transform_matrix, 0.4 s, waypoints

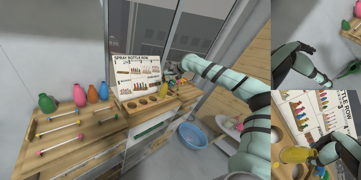R 566 -540 154, 5 -30 -95, 99 16 0, 20, tips 12 22 105, 18 54 105, 4 53 105. L 411 372 336, 0 0 -100, -100 0 0, 81, tips 13 10 103, 18 -89 104, 3 -90 105. Base. Head -31 19. Camera 225 -49 415, 68 -49 -55, -50 -85 15
right matrix: -0.157 0.986 0.048 0.566 0.941 0.165 -0.297 -0.540 -0.301 -0.001 -0.954 0.154; gripper: 0.020; thumb: 0.012 0.022 0.105; index: 0.018 0.054 0.105; middle: 0.004 0.053 0.105
left matrix: -0.002 -1.000 0.002 0.411 -1.000 0.002 0.003 0.372 -0.003 -0.002 -1.000 0.336; gripper: 0.081; thumb: 0.013 0.010 0.103; index: 0.018 -0.089 0.104; middle: 0.003 -0.090 0.105
base: 0.000 0.000 0.000
head: -0.548 0.337

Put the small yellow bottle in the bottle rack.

right gripper: 0.021; thumb: 0.012 0.020 0.105; index: 0.018 0.055 0.105; middle: 0.004 0.055 0.105
left matrix: -0.001 -1.000 0.000 0.411 -1.000 0.001 0.000 0.372 0.000 0.000 -1.000 0.336
base: 0.000 0.001 0.000
head: -0.544 0.337
